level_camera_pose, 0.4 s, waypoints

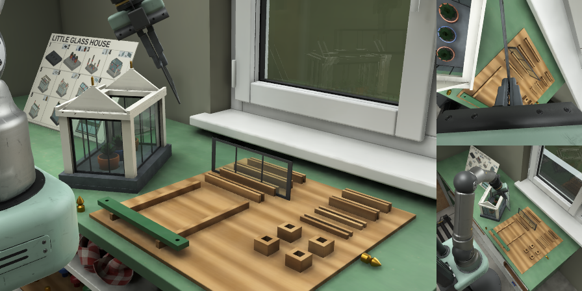R -119 156 1006, 40 91 5, 90 -40 13, 2. Camera 1209, 0 32 95, 100 0 0
R470539501540591505590460513002

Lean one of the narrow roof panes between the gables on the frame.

R448527511559580490579441486000
